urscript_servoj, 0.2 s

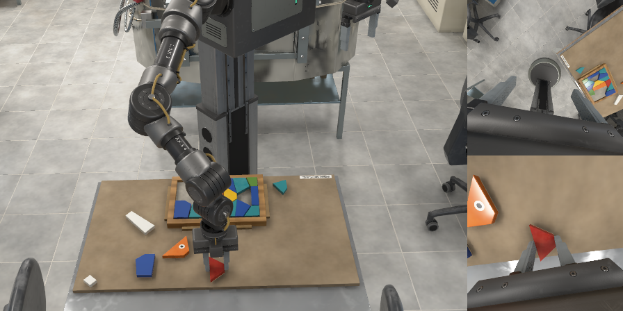R joints 56 57 -82 66 -64 -8 132, 473 -547 40, 0 0 -100, 59 81 0, 38. L joints 135 12 -110 126 -56 29 -154, 379 78 437, 0 0 -100, 0 -100 0, 110. Torso joints 935. Base. Camera 1272 -1156 1172, -60 51 -61, 66 75 -2
servoj([0.9833, 0.9982, -1.4284, 1.1533, -1.1169, -0.1367, 2.2991]) # right
rq_move(167) # right
servoj([2.3493, 0.2027, -1.9164, 2.2005, -0.9693, 0.5145, -2.6887]) # left
rq_move(0) # left
set_torso([0.935])
set_base([0.000, 0.000, 0.0000])

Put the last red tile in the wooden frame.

servoj([1.0082, 1.0356, -1.4224, 1.2469, -1.1579, -0.1547, 2.2817]) # right
rq_move(255) # right
servoj([2.3498, 0.2039, -1.9160, 2.2025, -0.9690, 0.5139, -2.6878]) # left
set_base([0.000, 0.000, 0.0003])
